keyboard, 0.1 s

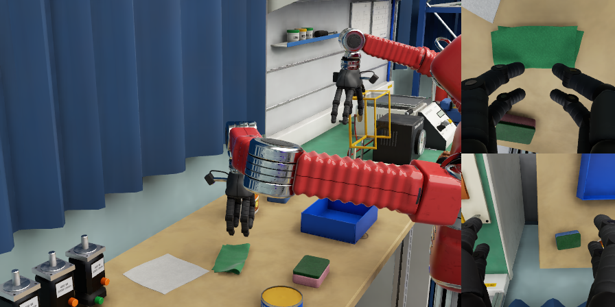R 371 390 1758, 0 100 0, -52 0 -86, 126, tips 18 -74 147, 18 74 147, -18 74 147, -18 -74 147. L 23 575 1309, 0 100 0, 21 0 98, 31, tips 18 23 146, 18 -24 146, -18 -24 146, -18 24 146. Camera 1517, 0 28 96, 100 0 0

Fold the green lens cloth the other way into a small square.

L> a4 f7 w1 x1
